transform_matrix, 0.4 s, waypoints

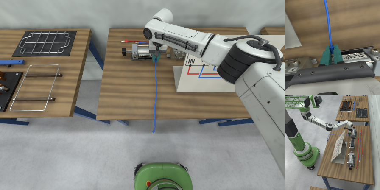R 942 112 912, -4 0 -100, -2 100 0, 14. Base. Head 0 69. Camera 498 195 1434, 36 0 -93, 0 -100 0
matrix: -0.999 -0.018 -0.043 0.942 -0.018 1.000 0.004 0.112 0.043 0.005 -0.999 0.912; gripper: 0.014
base: 0.000 0.000 0.000
head: 0.000 1.201

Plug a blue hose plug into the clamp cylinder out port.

matrix: -0.999 -0.012 -0.052 0.949 -0.013 1.000 0.006 0.111 0.052 0.007 -0.999 0.913; gripper: 0.000
